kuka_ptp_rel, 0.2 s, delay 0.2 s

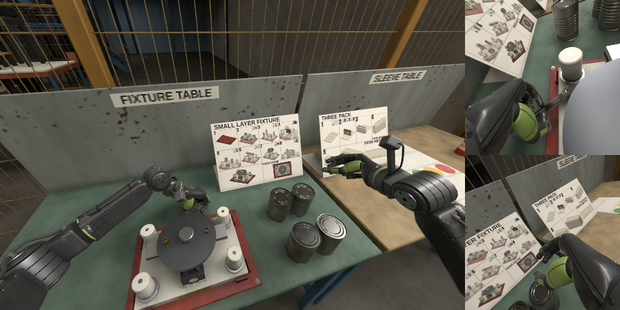R joints 14 51 4 126 41 -68 90, 514 -307 238, 55 60 -57, 74 -68 0, 23, tips 15 28 124, 24 66 126, 6 65 125, -10 41 66, -21 39 59. L joints 48 38 -52 93 73 -69 -3, 486 123 30, -24 -8 -97, -67 73 11, 3, tips 18 -33 107, 19 -57 108, 7 -45 65, -10 -41 58, -21 -41 52. Torso joints 439. Base. Camera 110 -1 583, 80 0 -60, 0 -100 0

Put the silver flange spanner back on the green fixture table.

L: PTP_REL {A1 0.22, A2 0.82, A3 0.29, A4 1.19, A5 -0.80, A6 0.72, A7 -1.14}
L: GRIP(0.6)
